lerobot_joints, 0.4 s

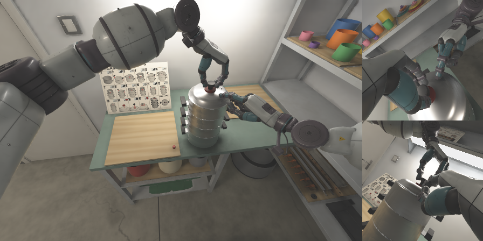R joints 71 90 -79 133 -60 -21 134, 588 -279 270, 63 37 -69, 60 34 73, 0, tips 44 96 117, 40 136 149, 7 50 81. L joints 105 15 -75 87 97 -68 -22, 678 -203 355, 0 0 -100, 2 100 0, 26, tips 23 -35 153, 34 -80 154, 9 -82 155. Torso joints 496. Base. Head -8 47. Camera 183 -10 683, 68 -10 -73, -14 -99 0
{"right_j1.pos": 70.6, "right_j2.pos": 90.1, "right_j3.pos": -78.5, "right_j4.pos": 132.6, "right_j5.pos": -60.3, "right_j6.pos": -21.4, "right_j7.pos": 134.2, "right_grip.pos": 0, "right_thumb_x.pos": 44.2, "right_thumb_y.pos": 95.6, "right_thumb_z.pos": 117.0, "right_index_x.pos": 40.0, "right_index_y.pos": 136.2, "right_index_z.pos": 149.2, "right_middle_x.pos": 7.2, "right_middle_y.pos": 50.0, "right_middle_z.pos": 80.6, "left_j1.pos": 104.6, "left_j2.pos": 15.4, "left_j3.pos": -74.9, "left_j4.pos": 87.1, "left_j5.pos": 96.5, "left_j6.pos": -68.4, "left_j7.pos": -22.1, "left_grip.pos": 22, "left_thumb_x.pos": 23.1, "left_thumb_y.pos": -35.0, "left_thumb_z.pos": 153.4, "left_index_x.pos": 34.1, "left_index_y.pos": -80.4, "left_index_z.pos": 154.4, "left_middle_x.pos": 8.7, "left_middle_y.pos": -81.7, "left_middle_z.pos": 154.6, "t1.pos": 495.9, "forward.pos": 0.0, "left.pos": 0.0, "turn_left.pos": 0.0, "pan.pos": -8.0, "tilt.pos": 47.0}

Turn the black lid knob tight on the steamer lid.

{"right_j1.pos": 70.7, "right_j2.pos": 90.0, "right_j3.pos": -78.4, "right_j4.pos": 132.6, "right_j5.pos": -57.1, "right_j6.pos": -20.3, "right_j7.pos": 130.9, "right_grip.pos": 0, "right_thumb_x.pos": 44.2, "right_thumb_y.pos": 96.1, "right_thumb_z.pos": 117.4, "right_index_x.pos": 38.3, "right_index_y.pos": 119.4, "right_index_z.pos": 153.8, "right_middle_x.pos": 7.2, "right_middle_y.pos": 50.0, "right_middle_z.pos": 80.5, "left_j1.pos": 104.3, "left_j2.pos": 7.9, "left_j3.pos": -72.1, "left_j4.pos": 72.1, "left_j5.pos": 111.2, "left_j6.pos": -85.7, "left_j7.pos": -60.1, "left_grip.pos": 9, "left_thumb_x.pos": 19.9, "left_thumb_y.pos": -52.3, "left_thumb_z.pos": 148.3, "left_index_x.pos": 32.9, "left_index_y.pos": -72.8, "left_index_z.pos": 152.4, "left_middle_x.pos": 8.2, "left_middle_y.pos": -72.3, "left_middle_z.pos": 151.7, "t1.pos": 495.3, "forward.pos": 0.0, "left.pos": -0.1, "turn_left.pos": 0.0, "pan.pos": -8.0, "tilt.pos": 47.0}
